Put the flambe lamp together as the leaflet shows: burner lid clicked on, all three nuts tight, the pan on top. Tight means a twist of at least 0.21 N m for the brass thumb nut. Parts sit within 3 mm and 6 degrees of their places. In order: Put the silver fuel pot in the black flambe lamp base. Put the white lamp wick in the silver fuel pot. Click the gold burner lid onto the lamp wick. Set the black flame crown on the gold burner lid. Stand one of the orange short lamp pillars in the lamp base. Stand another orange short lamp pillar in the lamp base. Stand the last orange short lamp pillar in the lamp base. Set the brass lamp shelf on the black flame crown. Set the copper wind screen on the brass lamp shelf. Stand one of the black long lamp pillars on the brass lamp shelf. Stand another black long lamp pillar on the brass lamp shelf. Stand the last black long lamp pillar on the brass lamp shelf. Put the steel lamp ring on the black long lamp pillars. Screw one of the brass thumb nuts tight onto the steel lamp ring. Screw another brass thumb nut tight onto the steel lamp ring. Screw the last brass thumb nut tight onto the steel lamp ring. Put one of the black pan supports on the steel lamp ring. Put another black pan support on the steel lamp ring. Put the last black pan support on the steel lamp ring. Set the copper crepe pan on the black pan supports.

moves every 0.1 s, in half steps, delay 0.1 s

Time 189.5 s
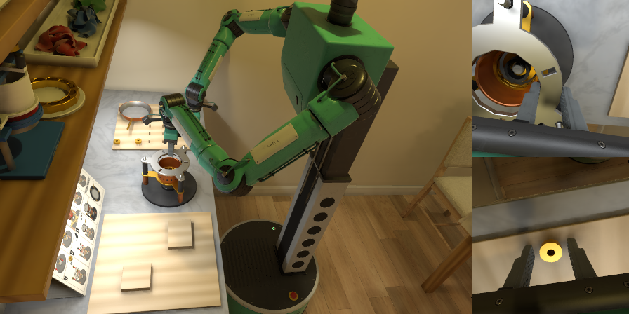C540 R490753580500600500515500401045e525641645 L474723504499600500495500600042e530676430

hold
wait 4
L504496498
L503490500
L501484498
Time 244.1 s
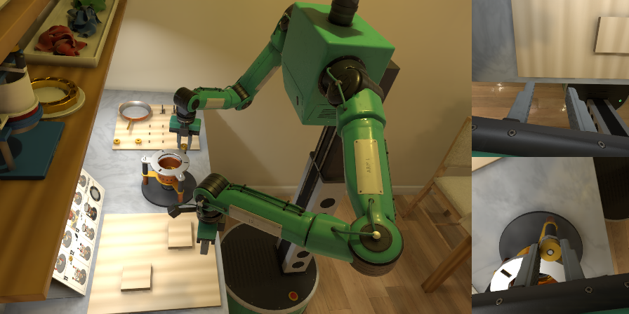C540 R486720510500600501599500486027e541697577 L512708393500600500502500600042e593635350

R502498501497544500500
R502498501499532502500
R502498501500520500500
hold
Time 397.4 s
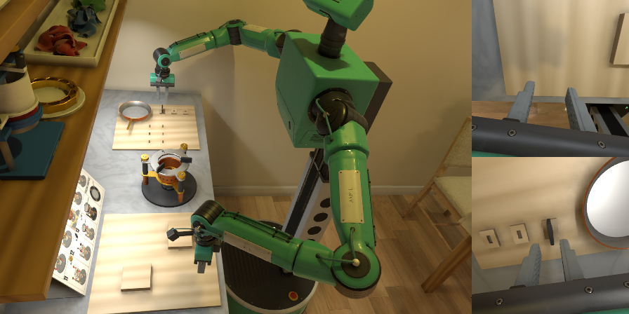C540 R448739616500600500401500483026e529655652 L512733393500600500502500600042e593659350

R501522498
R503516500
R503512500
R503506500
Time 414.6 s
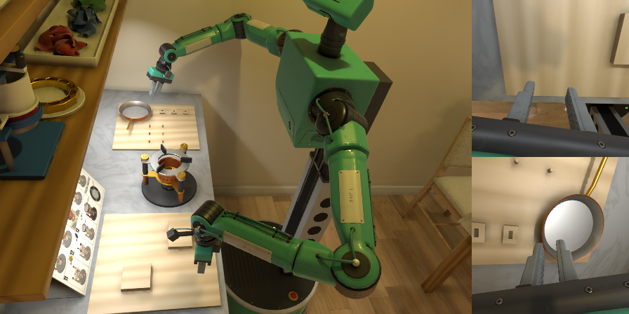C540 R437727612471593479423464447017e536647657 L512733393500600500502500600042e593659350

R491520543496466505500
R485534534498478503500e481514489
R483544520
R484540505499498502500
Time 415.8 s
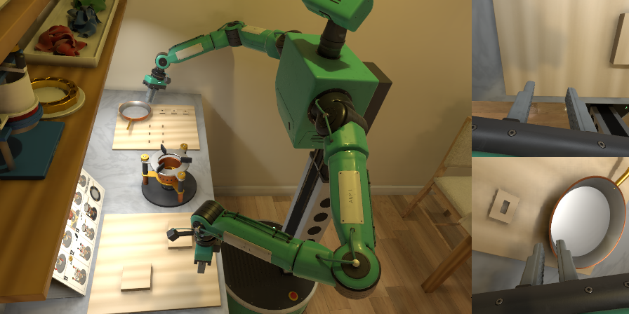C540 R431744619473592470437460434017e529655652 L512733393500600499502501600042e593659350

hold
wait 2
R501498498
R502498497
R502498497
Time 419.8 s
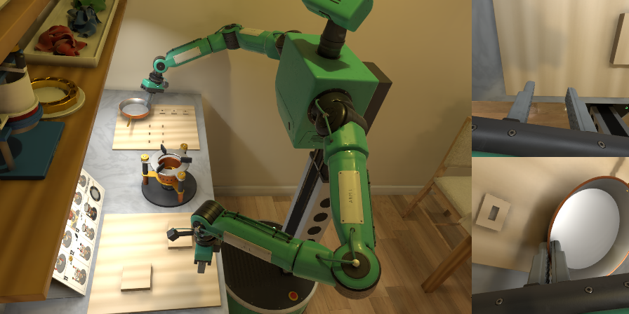C540 R429747616473592471437461433005e527658650 L512733393500600499502501600042e593659350

hold
hold
hold
R504492498
R505488496
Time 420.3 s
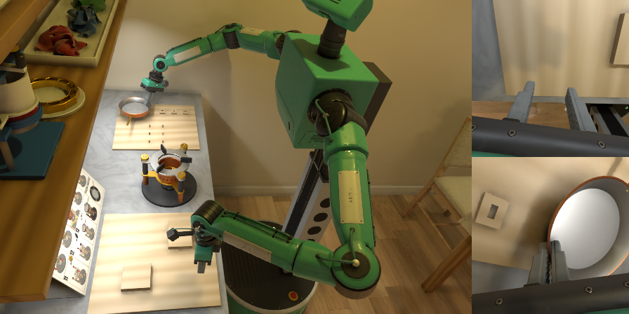C540 R428746616473592471437461433005e527657650 L512733393500600499502501600042e593659350

R505482496
R505476496
R508470493e499484504
R510466487
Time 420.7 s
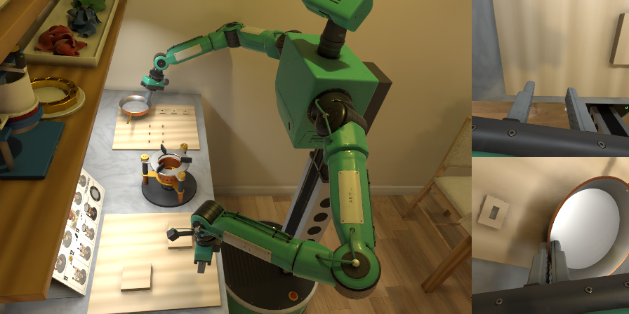C540 R429742615473592471437461433005e528655651 L512733393500600499502501600042e593659350

R515460484496506502500
R521460478497514500500
R526458472499520502500
R529460464499522502500
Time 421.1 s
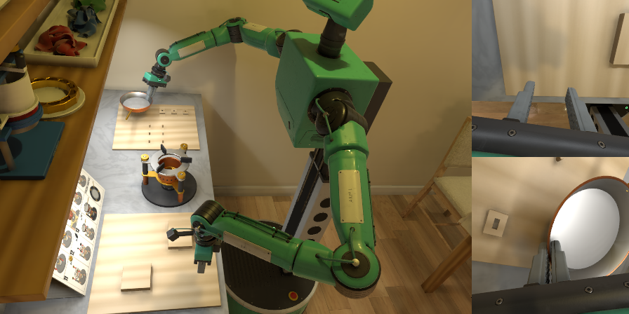C540 R433734610470592474431460440005e532650655 L512733393500600500502500600042e593659350

R534462458497524500500
R539466454497526500500
R541468448497526500500
R542470447497528500500
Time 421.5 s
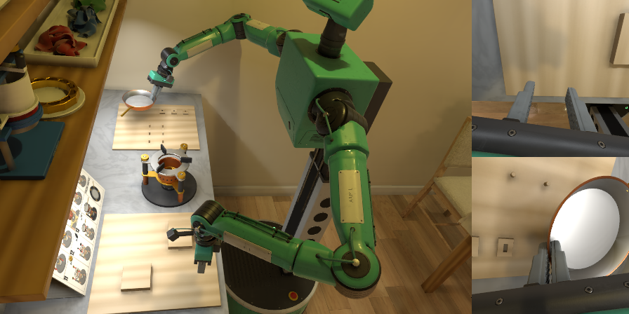C540 R441727601466592480420460455005e535647657 L512733393500600500502500600042e593659350

R539472447497528500500
R536474447498528499500
R535476449500528500500
R533476452499528502500
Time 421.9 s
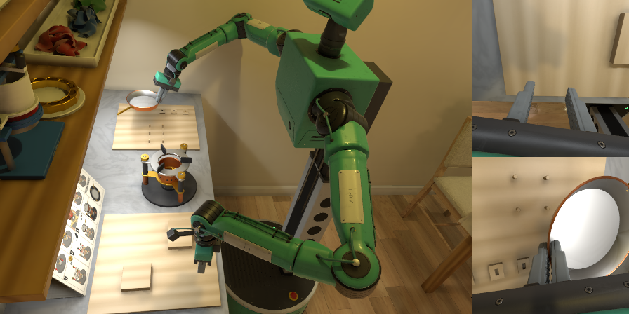C540 R449722589463592489412461473005e535647657 L512733393500600500502500600042e593659350

R531478451497528500500
R532478449497530500500e473508483
R531478448499530502500
R525476449499528502500
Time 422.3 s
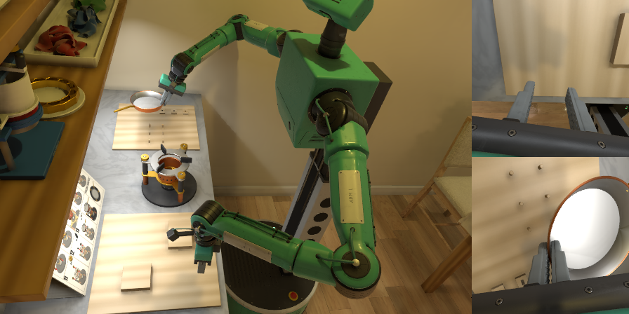C540 R455718579462592497408461495005e530649654 L512733393500600500502500600042e593659350

R524478451499528502500
R524478451499528502500
R525482449499528502500
R525484449499528502500
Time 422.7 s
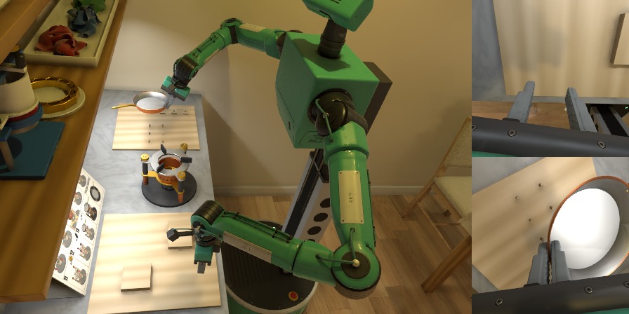C540 R460714568462592505409462516005e522653648 L512733393500600500502500600042e593659350

R525484449500528500500
R522484449502528501500
R518486449500528503500e450518446
R518488449499528502500
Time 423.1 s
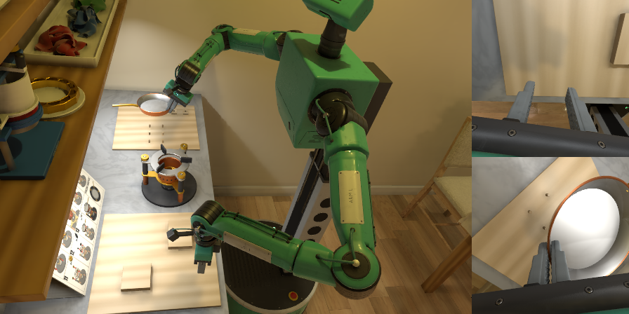C540 R464712556464592514415462536005e512658638 L512733393500600500502500600042e593659350

R517488450499528502500
R514490451500528503500
R513488452500528503500
R511486451500528500500
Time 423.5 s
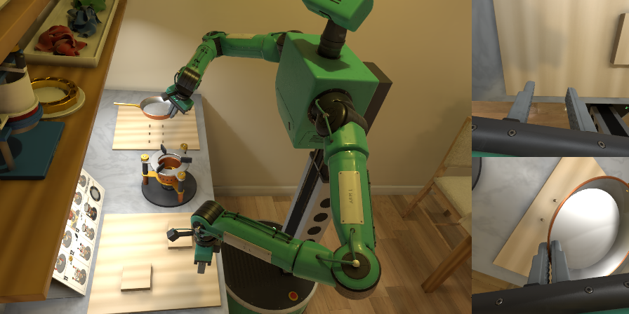C540 R468710544469593522426462556005e503663625 L512733393500600500502500600042e593659350

R513488452500528500500e460502436
R514490454500526503500e459486437
R512490454500528503500e459480437
R512488454502528501500e462478434
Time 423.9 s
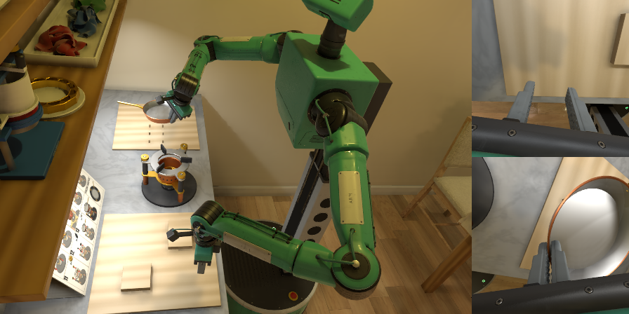C540 R470709534474593527439463569005e495661612 L512734393500600500502500600042e593659350

R512488454502528501500e466476435
R510490453500528503500e469476437
R507492453500528503500e470476436
R506492452500528500500e473474435
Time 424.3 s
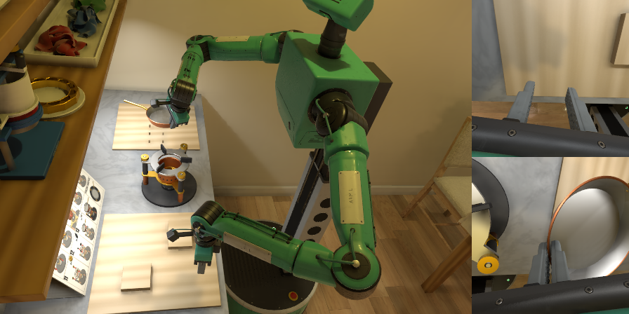C540 R471707524481593533456462581005e488657599 L513734393500600500502500600042e593659350

R504492451500528500500e476474435
R503492452502528501500e479472435
R500494453502528501500e482472434
R498494452500528503500e483470435
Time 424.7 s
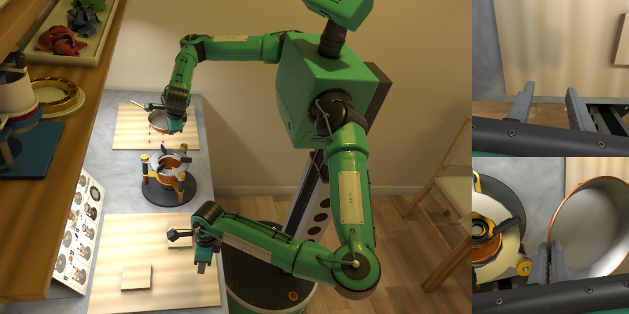C540 R471707512489593536475462589005e484651586 L512733392500600500502500600042e593659350

R497496450500528503500e486470435
R496496448500528500500e488472432
R496496448500528500500e492472430
R496496448502528501500e494470431
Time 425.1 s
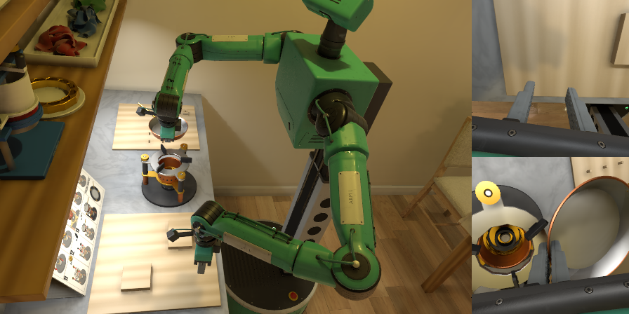C540 R470707500498593537495463593005e481645572 L512733392500600500502500600042e593659350

R499494447502528501500e496462428
R499494447502526501500e499460427
R498492449502524501500e502462430
R501494451500520500500
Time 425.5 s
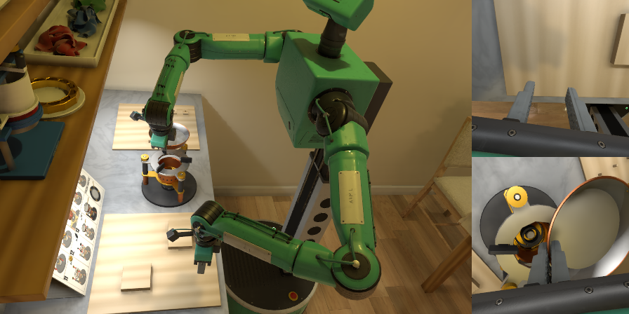C540 R470707488505593537515462591005e481637558 L513734392500600500502500600042e593659350

R504494454
R511498458502502501500
R512500464
R510500470e509502454
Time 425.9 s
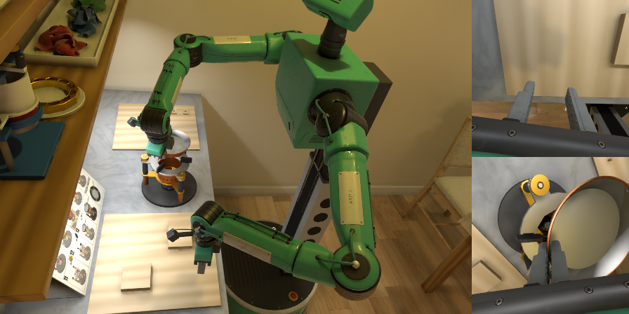C540 R471707478507593537519463591005e483638549 L512733392500600500502500600042e593659350

R508502479
R505504486
R504506491
R504506495503500500500
